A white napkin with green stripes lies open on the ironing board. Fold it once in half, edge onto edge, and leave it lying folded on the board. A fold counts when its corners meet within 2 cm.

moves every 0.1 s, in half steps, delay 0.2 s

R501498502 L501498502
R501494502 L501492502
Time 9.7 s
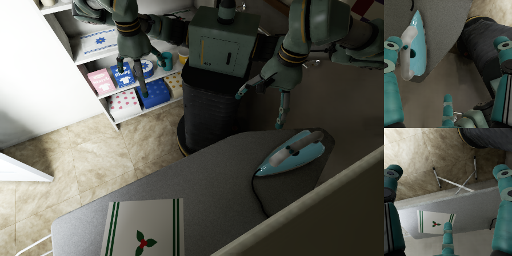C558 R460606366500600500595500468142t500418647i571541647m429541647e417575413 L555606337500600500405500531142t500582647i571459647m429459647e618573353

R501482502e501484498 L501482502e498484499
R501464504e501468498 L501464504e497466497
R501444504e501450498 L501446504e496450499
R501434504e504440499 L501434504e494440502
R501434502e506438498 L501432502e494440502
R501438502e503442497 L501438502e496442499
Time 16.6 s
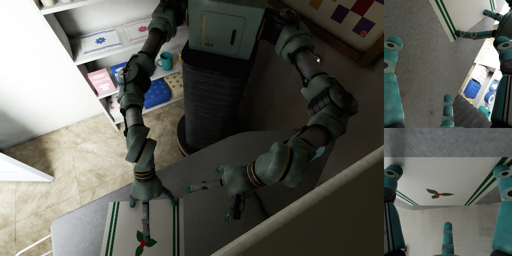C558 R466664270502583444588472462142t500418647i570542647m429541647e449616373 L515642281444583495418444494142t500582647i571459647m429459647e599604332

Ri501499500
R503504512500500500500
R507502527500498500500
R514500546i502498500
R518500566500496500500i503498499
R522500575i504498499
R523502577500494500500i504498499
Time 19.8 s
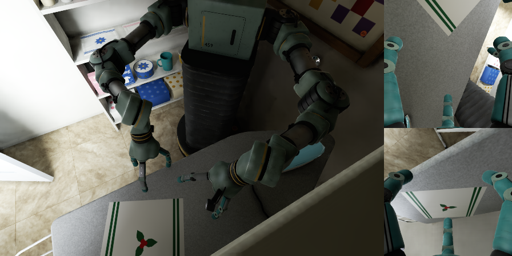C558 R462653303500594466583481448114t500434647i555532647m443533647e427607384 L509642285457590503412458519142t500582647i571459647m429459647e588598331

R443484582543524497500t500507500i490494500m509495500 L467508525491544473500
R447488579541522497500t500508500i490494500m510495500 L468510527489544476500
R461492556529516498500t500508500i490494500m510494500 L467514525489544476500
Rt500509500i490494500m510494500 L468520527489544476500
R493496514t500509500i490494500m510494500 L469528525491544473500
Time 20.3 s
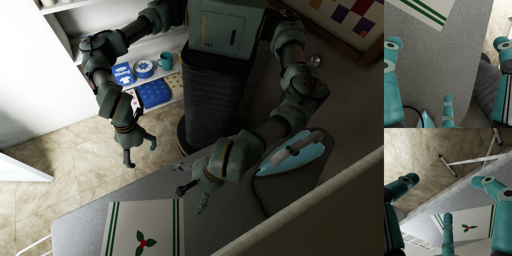C558 R450651320500600495573497432086t500443647i541524647m457525647e422599387 L503645290476597507416475549142t500582647i571459647m429459647e572591332

Rt500508500i489494500m511494500 L470536527491544473500
Rt500511500i491495500m511494500 L471548524491542475500
Rt500512500i495497500m505497500 L475556523492536479500
Rt500512500i497498500m505497500 L482564519494528485500
Rt500513500i498499500m503498500 L489564513495518489500
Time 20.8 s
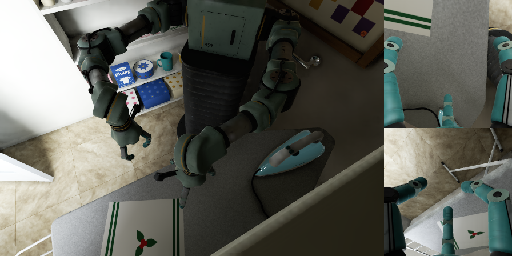C558 R448651323500600499572500430055t500457647i527516647m471517647e421597388 L497652294495600505432492573142t500582647i571459647m429459647e556591336

Rt500508498i488493496m513492496 L496564509497510495500
Rt500503500i499499500m502499500 L502560506
Rt500502500 L503552503
L503544505
L503528503
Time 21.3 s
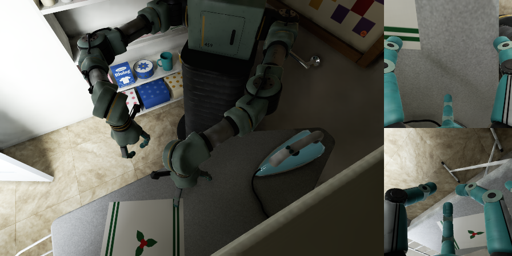C558 R448651323500600499572500430035t500471646i520511645m479512646e421597388 L494665296501600503440498580142t500582647i571459647m429459647e549597338

Ri501501500
hold
L505502505
hold
hold
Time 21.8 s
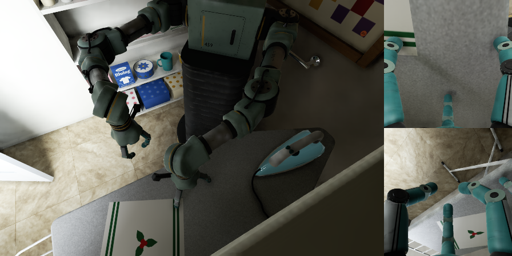C558 R448650323500600499572500430039t500472647i524514647m476514647e421597388 L494670295501600502440499580142t500582647i571459647m429459647e548601338

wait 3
R502498501
hold
hold
L508500506i501500500
R502498501 L512500507
L519500507502498499500
L525500510502496499500
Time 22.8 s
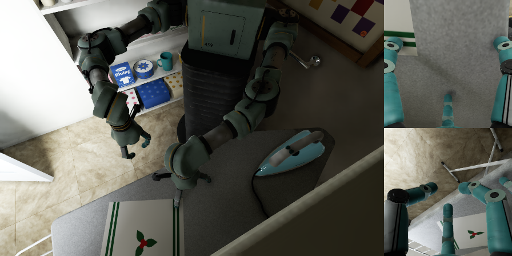C558 R448651323500600499572500430039t500472647i524514647m476514647e421597388 L494670296501600502440499580142t500582647i571459647m429459647e549601338

L534500510502492499500
L540500512502490499500i497500501e540508485
L547498514502488499500i495500502e547508483
L550498516502488499500i494500502
L550498517502488499500
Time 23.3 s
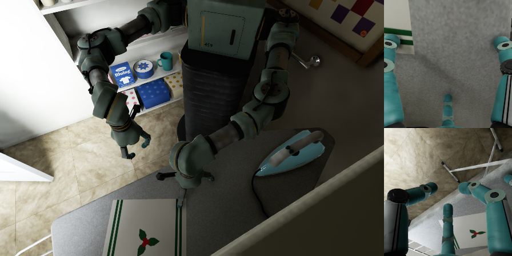C558 R448651323500600499572500430039t500472647i524514647m476514647e421597388 L498670296501600502438499578142t500582647i575459645m429459647e556601335

L548500516502488499500i494501502
R502498501 L541500514502490499500i494501502
L534500511502492499500i494501502
hold
Li494500502
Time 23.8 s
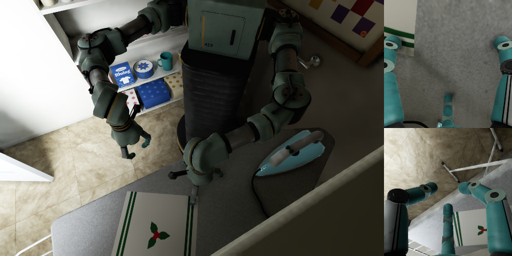C558 R449651323500600499572500430039t500472647i524514647m476514647e421597388 L507670299500600502432499574142t500582647i573459646m429459647e568601332

L507500504i494500502
hold
Li493500502
hold
L507500504
L512500505502496499500
L521500507502494499500i494501502
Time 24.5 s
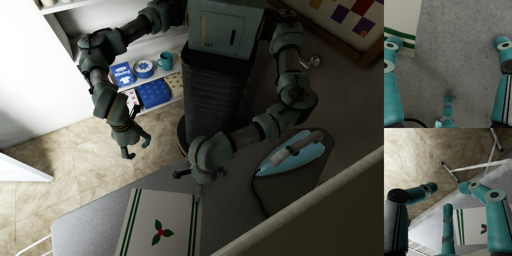C558 R449651323500600499572500430039t500472647i524514647m476514647e421598388 L509670300500600502431499572142t500582647i571459646m429459647e571601332

L529500509502492499500
L542500511504490499500
L554500515504488499500
L563500520504484499500i495501502
L571500526502482499500
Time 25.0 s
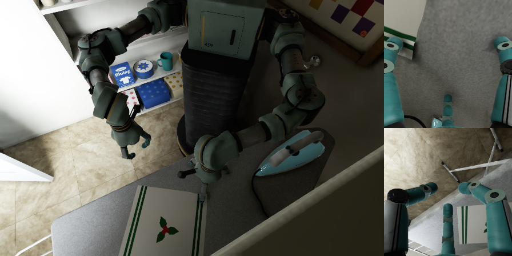C558 R449651323500600499572500430039t500472647i524514647m476514647e421598388 L514670301500600502428499570142t500582647i570459646m429459647e575600331

L575500532502482499500
L574500536502482499500
L566500536504482499500
L557500534504484499500i495500502
L545502529504488499500
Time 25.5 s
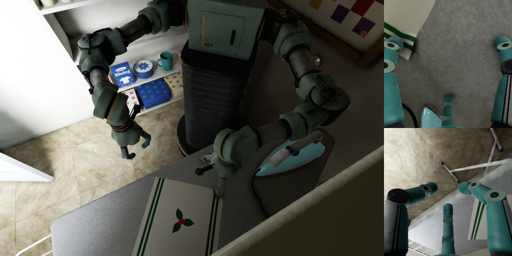C558 R449651323500600499572500430039t500472647i524514647m476514647e421598388 L527670306500600502421499561142t500582647i570459647m429459647e590600331

L536502526502490499500
L524498518i495500502
L516490512
L506478507
L503462503
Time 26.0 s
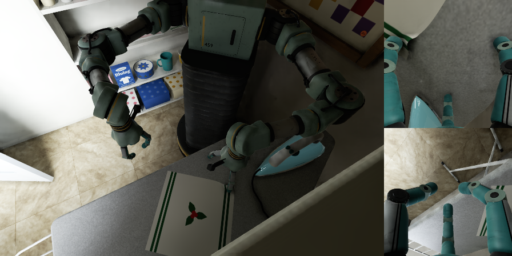C558 R449651323500600499572500430039t500472647i524514647m476514647e421598388 L535670310499600502417499556142t500582647i571459647m429459647e601600332

L501458502i500501500
L501468502i503500499
Li504500498
hold
hold
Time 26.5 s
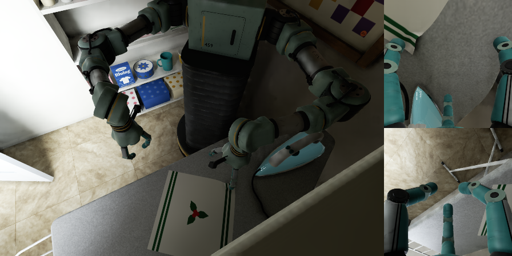C558 R449651323500600499572500430039t500472647i524514647m476514647e421598388 L535664311500600503417498555142t500582647i568459648m429459647e601597332

hold
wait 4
R521502492 L502462491499502498500t500491500i493505500m507504500
R542506480500498500500 L503428481498506499500t500488500i489506500m511506500
R566512470 L502398468498510501500t500488500i490506500m510506500e484444500
R581518462500496500500 L505392464498514501500t500491500i491505500m509505500
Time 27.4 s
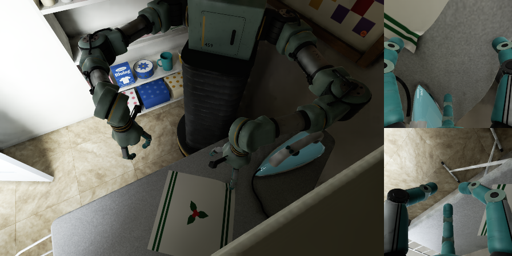C558 R450651322500600499572500430039t500472647i524514647m476514647e421598388 L535662310500600503417499556139t500577647i567461647m433461647e601596332

R592524457500496500500 L503402458498514501500t500494500i490506500m510506500
R600532450500496500500 L503426451496514501500t500495500i490506500m510506500
R597536453500496500500 L502478452496514501500t500495500i490506500m509505500
R588540458 L503530458496512501500t500494500i490506500m510506500
R568536469 L502570468t500493500i490506500m510506500
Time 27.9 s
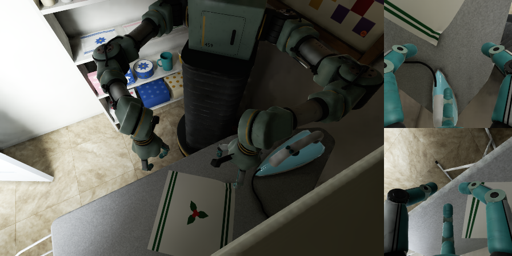C558 R467656313500600500573500432039t500472647i524514647m476514647e434600378 L536644301500600501422499563106t500564647i551470647m448470647e599584333

R550528476498498501500 L502588477498506499500t500492500i490506500m510506500
R534522487 L500590485t500491500i490506500m510506500
R523516492 L500584492t500491500i490506500m510506500
R512510497 L499560496t500491500i489506500m511506500
L500532500t500490500i489506500m511506500
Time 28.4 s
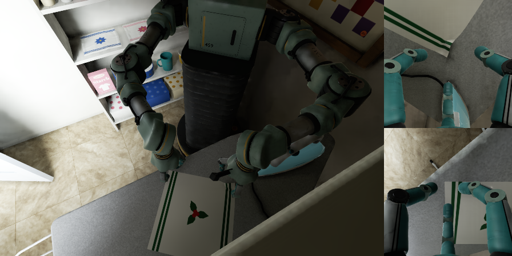C558 R479663307500600500574500433039t500472647i524514647m476514647e448604371 L536658295500600500426500567077t500553647i537479647m462478647e596591332

Lt500488500i495503500m509505500
Lt500488500i495503500m505503500
Lt500487500m503502500
Lt500496499i493504498m506504498
Lt500486495i481511492m519511492
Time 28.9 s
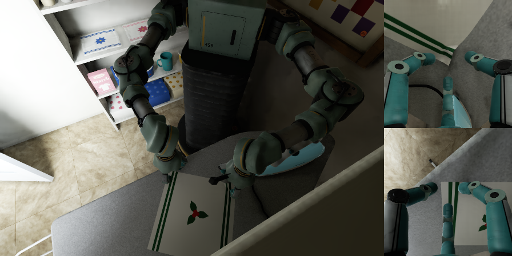C558 R480664306500600500574500433039t500472647i524514647m476514647e450605371 L536664294500600500426500567048t500536647i526485647m474485647e596595331

Lt500497499i497502499m503502499
R497498505 Lt500487496i489506495m511506495
Lt500502502i510494504m490494504
hold
hold
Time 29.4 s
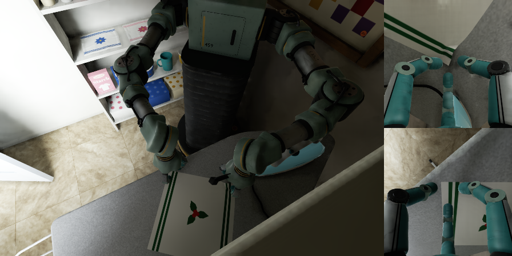C558 R480664306500600500574500433039t500472647i524514647m476514647e450605371 L536664294500600500426500567022t500523644i515492643m486492643e596596331

R499496504
hold
hold
R499514504 L499514502
R500530506 L499530502500502500500
R500540506500502500500 L499540502
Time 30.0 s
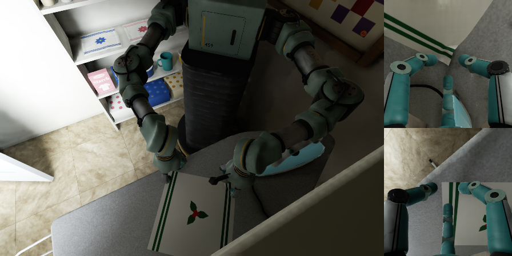C558 R479664306500600500574500433039t500472647i524514647m476514647e450605371 L536664294500600500426500567039t500527646i524486647m476486647e596595331

R499536504 L501536502
L501522502
R501510504
Rm499500500
hold
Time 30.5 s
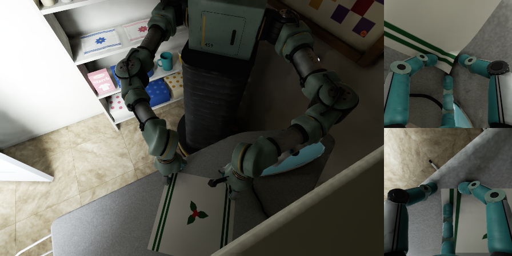C558 R479670306500600500574500433039t500472647i524514646m476514647e450609371 L536670294500600500426500567039t500527646i524486646m476486646e595599331

Ri501500500
hold
R499502504t500505500i497498500m504498500 L499504502t500496500i496502500m504502500
R501500504 L499500502
R501498504t500505500
Rt500505500i496498500m504498500 Lt500496500i496502500m504502500
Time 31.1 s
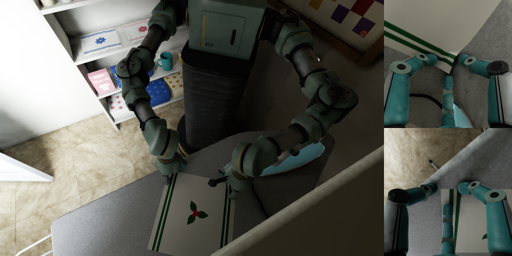C558 R480670307499600500574500433037t500474647i523513646m476513647e450609371 L536670294500600499426500567037t500526646i523486646m477487646e595599331

Rt500505500i496498500m504498500 L498500507t500496500i496502500m504502500
R501498504t500505500i496498500m504498500 Lt500496500i496503500m504502500
Rt500505500i496498500m505498500 Lt500496500i496503500m504502500
Rt500505500i496498500m505498500 Lt500496500i496503500m504502500
Rt500505500i496498500m505498500 Lt500496500i496503500m504502500
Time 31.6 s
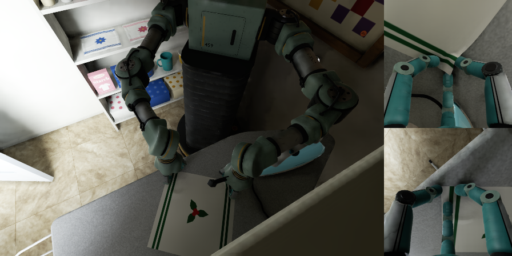C558 R480670306500600500574500433024t500482647i518510646m481511647e450609371 L536670294500600499426500567026t500520646i520488647m483490646e595599331

Rt500505500i496497500m505498500 Lt500496500i496503500m504503500
Rt500505500i496497500m505497500 Lt500496500i496503500m504503500
Rt500505500i496497500m505497500 Lt500496500i496503500m504503500
Rt500505500i496497500m505497500 Lt500496500i495503500m504502500
Rt500505500i496497500m505497500 Lt500496500i495503500m504502500
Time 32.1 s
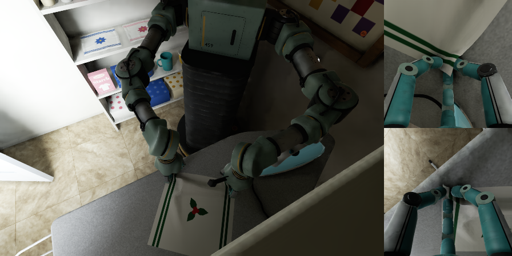C558 R480670306500600500574500433011t500489647i512507647m486508647e450609371 L536670294500600499426500567014t500514646i516491647m488493647e595599331

Rt500505500i495498500m505497500 Lt500496501i495503500m504502500
Rt500506500i495498500m505497500 Lt500496501i495503500m505503500
Rt500506499i495497499m506497499 Lt500495500i495503500m505503500
Rt500505499i494496499m506496499 Lt500494500i495503500m505503500
Ri494496499m503498499 Lt500493499i494503499m506504499
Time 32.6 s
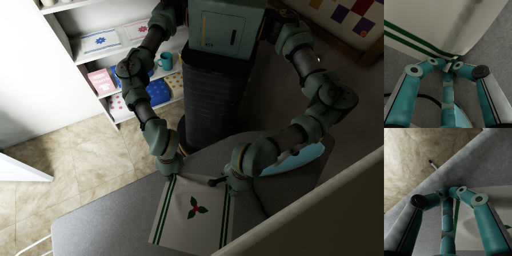C558 R480670306500600500574500433000t500496648i508505648m492505648e450609371 L536670294500600499426500567003t500508647i510494647m493496647e595599331

R499498504i496497498m504498498 L499500504t500493499i498501499
R499490504t500512493i486492491m515492491 L499490504t500492496i490505495m510506495
R499476504t500519488i478487483m524487483 L500478506t500485492i482510489m518511488
R501460510t500522486i474485480m527485480 L501462510t500480487i475515482m524515481
R502448522t500521487i475485481m525485481 L503448520m525515481
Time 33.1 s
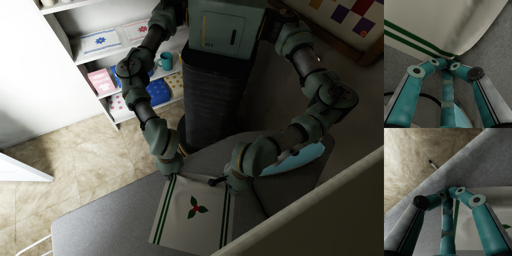C558 R480669306500600500574500433000t500497648i507505648m492505648e450608371 L536669294500600500426500567000t500505648i510494648m495496649e595599331

R507442542 L509442539i475515483
R510444561t500520488i476485482m524486482 L512442561
R516450581 L516448581
R517460593 L519460592i475514483e551488511
R518470599 L520472598
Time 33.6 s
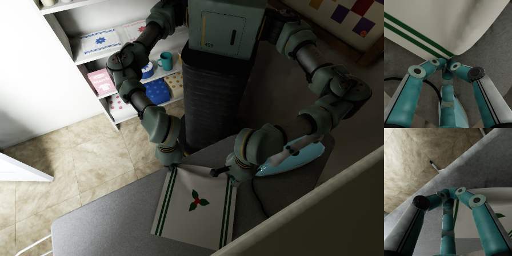C558 R481659313500600499574500433000t500497648i507505648m493505648e445603373 L537660300500600499426500567000t500505648i509495648m495497649e599593332

R518480588i477485482 L518482588
R513488563t500519488 L512488561
hold
hold
hold
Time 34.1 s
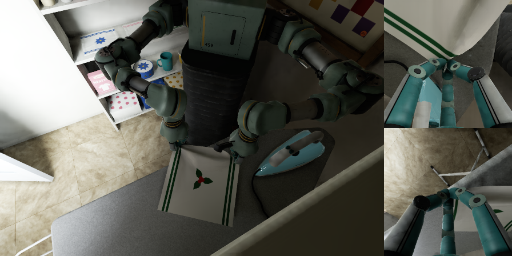C558 R485655329499600499574500433000t500497648i507505648m493505648e435602378 L541655316500600499426501567000t500506648i509495648m495497649e608591334

hold
L499498504
hold
hold
hold
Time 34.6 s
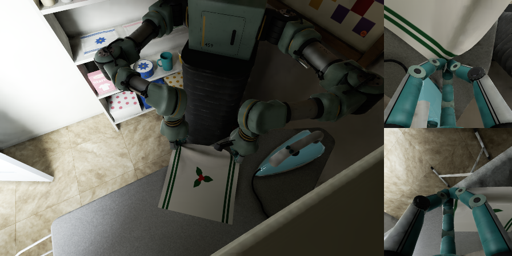C558 R485655329500600500574500433000t500497647i507505648m493505648e434602378 L541655317500600500426500567000t500506648i509495648m495497649e609591334

hold
hold
hold
Rm524486483
hold
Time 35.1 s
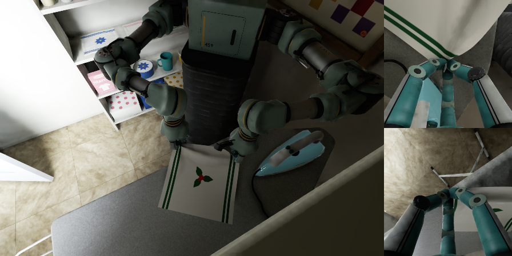C558 R485655329500600500574500433000t500498647i507505648m493505648e434602378 L541655317500600500426500567000t500506648i509495648m495497649e609591334

hold
hold
hold
hold
hold
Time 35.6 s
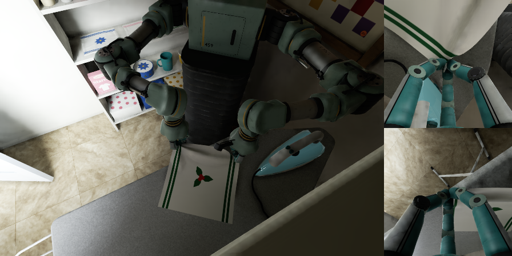C558 R485655329500600500574500433000t500498647i507505648m493505648e434602378 L541655317500600500426500567000t500506648i509495648m495497649e608591334

hold
hold
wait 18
R493478483494500500500 L495476481496500501500
R490458461488502501500 L489456458494502502500
R482444434482502501500 L483444428490502503500
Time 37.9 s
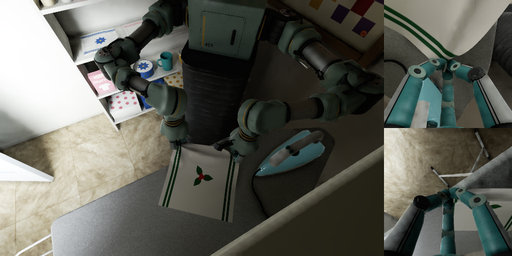C558 R485655329500600500574500433000t500498647i507505648m492505648e434602378 L541655317500600500426500567000t500506648i509495648m495497649e609591334

R479446415477500500500 L478444411490502503500
R475456399471500502500 L478456396489500505500
R472470389469500502500 L476468386487500506500
R471490386468500503500 L474488383485500506500
R469508384467500501500 L474506383485500504500
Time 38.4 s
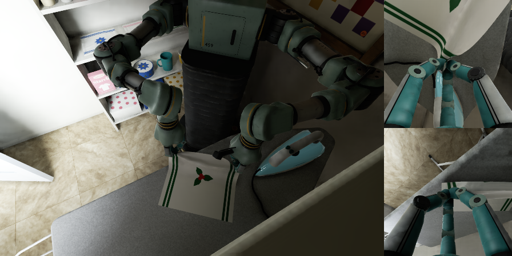C558 R482646316499599488574492433000t500498647i507505648m492505648e437597377 L537646303498600495427502568000t500505648i509495648m495497649e603585334

R472526389467500501500 L474524389485500504500
R472538396469500502500 L476538397485500504500
R475550409471500502500 L480550410486500504500
R479558423476500502500 L483556422488500503500
R483562438482500501500 L487560437490500503500
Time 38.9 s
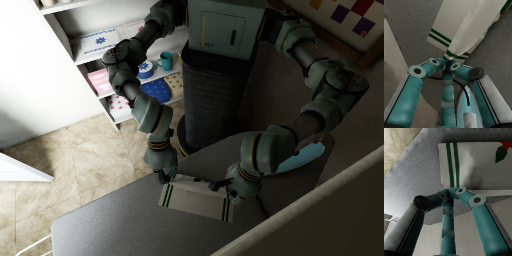C558 R476648292499595468574479436000t500498647i507505648m492505648e443601373 L532648279495599486426506568000t500505648i509495648m495496649e591588332

R487562452488500501500 L489562451
R491560465 L491558465
R493554475 L494554477496500501500
R493548483496500501500 L496548485
R495542489 L497542490
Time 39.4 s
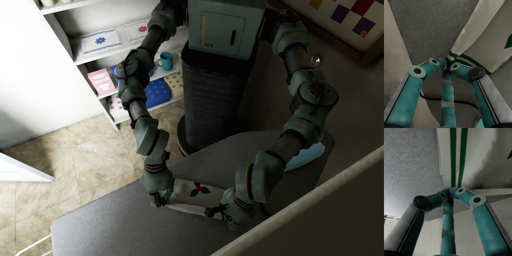C558 R472660278498591458574473438000t500498647i507505648m492505648e451610371 L529660266493598481426508567000t500505648i509495648m495496649e579597331

R497528495 L497528497
hold
L501502504
hold
hold
